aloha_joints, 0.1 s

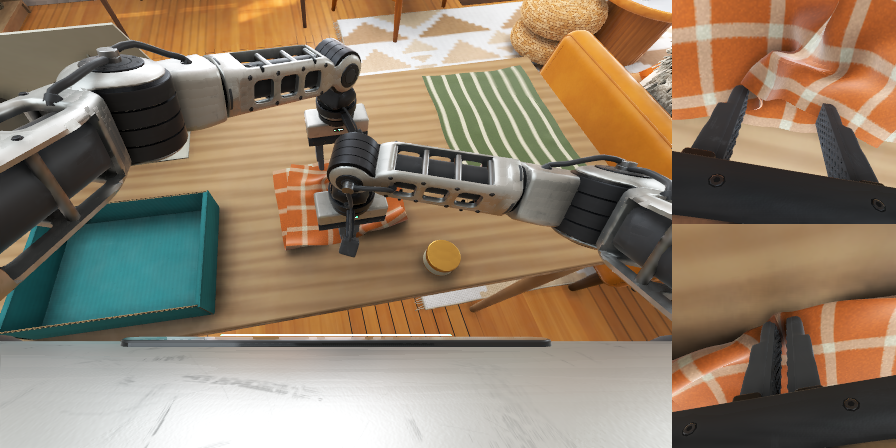R joints 49 19 -83 100 -129 89 68, 343 -23 14, 0 0 -100, -17 99 0, 7. L joints 70 -1 -95 47 82 -76 -121, 506 -1 26, -7 -1 -100, -17 99 1, 55. Torso joints 451. Base. Head 0 63. Camera 103 0 523, 45 0 -89, 0 -100 0
[1.223, -0.015, -1.656, 0.813, 1.423, -1.318, -2.112, 0.50, 0.858, 0.336, -1.443, 1.740, -2.250, 1.558, 1.193, 0.06, 0.451, 0.000, 0.000, 0.000, 0.000, 1.100]

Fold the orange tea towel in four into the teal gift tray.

[1.229, -0.023, -1.658, 0.788, 1.402, -1.297, -2.121, 0.50, 0.854, 0.335, -1.446, 1.731, -2.253, 1.553, 1.189, 0.04, 0.450, 0.000, 0.000, 0.000, 0.002, 1.099]
